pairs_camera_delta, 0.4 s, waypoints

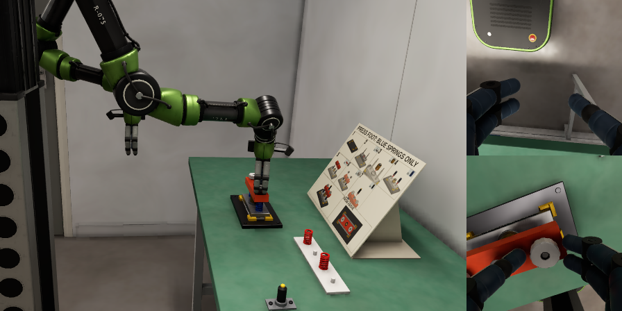R 81 89 1245, -6 97 25, -8 24 -97, 37, tips 0 -28 145, 12 27 146, -12 27 147. L -349 -26 1472, -6 96 26, -14 -26 95, 50, tips 0 34 145, 12 -33 147, -12 -33 147. Base. Camera 1366, 7 -95 -30

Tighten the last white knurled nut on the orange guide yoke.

R: position x=+0 y=-1 z=+0 rotation rx=+3.9 ry=-58.0 rz=-17.8 grip=+1 thumb thumb_x=+0 thumb_y=+0 thumb_z=+0 index index_x=+0 index_y=+1 index_z=+0 middle middle_x=+0 middle_y=+0 middle_z=+0 | L: position x=+0 y=+0 z=+0 thumb thumb_x=+0 thumb_y=+0 thumb_z=+0 index index_x=+0 index_y=+0 index_z=+0 middle middle_x=+0 middle_y=+0 middle_z=+0 | base forward=+0 left=+0 turn_left=+0.0
